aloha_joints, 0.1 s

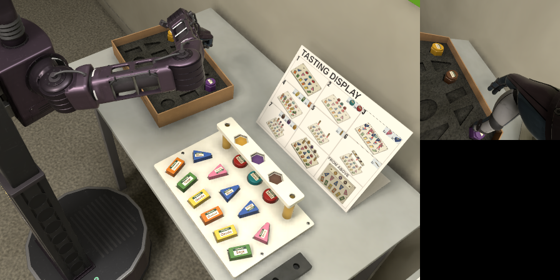R joints 101 42 -107 103 63 -58 63, 566 -121 155, 0 0 -100, 99 14 -1, 65, tips 13 1 104, 20 78 106, 5 78 105, -8 34 55, -18 33 50. Torso joints 698. Base. Camera -201 -980 1119, 43 45 -78, 73 -69 0
[1.761, 0.738, -1.869, 1.793, 1.096, -1.017, 1.097, 0.80, 0.013, 0.001, 0.104, 0.020, 0.078, 0.106, 0.005, 0.078, 0.105, -0.008, 0.034, 0.055, -0.018, 0.033, 0.050, 0.698, 0.000, 0.000, 0.000]

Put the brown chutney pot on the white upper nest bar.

[1.737, 0.580, -1.853, 1.670, 1.115, -1.003, 1.101, 0.80, 0.013, 0.000, 0.104, 0.020, 0.078, 0.105, 0.005, 0.079, 0.105, -0.008, 0.034, 0.055, -0.018, 0.033, 0.050, 0.697, 0.000, 0.000, 0.000]
